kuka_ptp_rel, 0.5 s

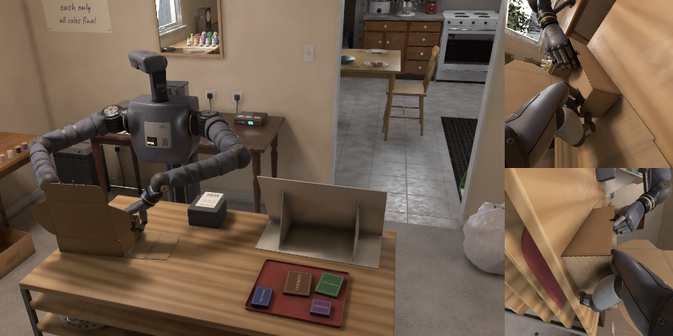R joints 72 51 -82 94 102 -32 -78, 620 -149 22, 63 12 -77, -9 99 8, 31, tips 15 24 124, 21 69 125, 4 70 125, -13 70 121, -28 73 110. L joints 85 39 -91 90 99 -46 -50, 598 87 36, 34 0 -94, -2 100 -1, 0, tips 18 -42 105, 19 -57 107, 6 -45 63, -10 -43 56, -22 -42 51. Torso joints 650. Base. Camera 1844 808 945, -88 -20 -43, -21 98 -3

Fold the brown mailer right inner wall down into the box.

R: PTP_REL {A1 -0.03, A2 0.07, A3 0.02, A4 0.07, A5 0.01, A6 0.02, A7 -0.03}
L: PTP_REL {A1 0.27, A2 -1.10, A3 1.12, A4 -2.55, A5 1.29, A6 -1.53, A7 -1.67}
L: SET_thumb({thumb_x -2.8, thumb_y 21.3, thumb_z 11.1})
L: SET_index({index_x -3.9, index_y -21.2, index_z 12.2})
